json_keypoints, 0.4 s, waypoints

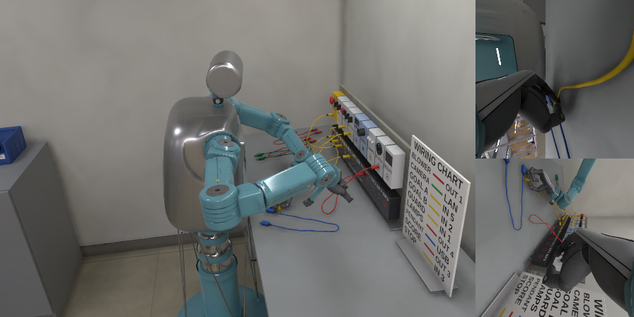R 438 -340 227, 67 1 -74, -1 100 0, 12, tips 18 28 107, 18 66 108, 6 44 74. L 266 -33 4, -14 -65 -74, 98 -22 0, 1, tips 18 -34 107, 19 -56 108, 7 -43 66. Base. Camera 76 -1429 921, 3 90 -44, 99 -8 -9
{"right": {"points": [357.2, -340.8, 316.1, 437.9, -355.8, 227.0, 437.6, -323.7, 227.2], "thumb": [17.6, 27.9, 106.8], "index": [17.7, 66.4, 107.9], "middle": [6.0, 43.5, 74.0]}, "left": {"points": [283.0, 45.5, 93.1, 276.1, -35.3, 4.1, 255.3, -30.7, 4.0], "thumb": [17.8, -33.5, 106.8], "index": [18.7, -56.4, 108.4], "middle": [6.7, -43.4, 66.1]}, "base": [0.0, 0.0, 0.000]}

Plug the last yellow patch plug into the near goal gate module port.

{"right": {"points": [357.3, -340.8, 316.1, 438.0, -355.7, 227.1, 437.7, -323.7, 227.2], "thumb": [17.2, 27.1, 107.6], "index": [17.7, 66.1, 107.7], "middle": [6.0, 43.7, 73.8]}, "left": {"points": [283.1, 45.6, 91.1, 275.7, -35.1, 2.1, 255.9, -30.7, 2.0], "thumb": [20.0, -50.4, 96.8], "index": [22.0, -40.4, 98.3], "middle": [6.8, -44.4, 63.0]}}
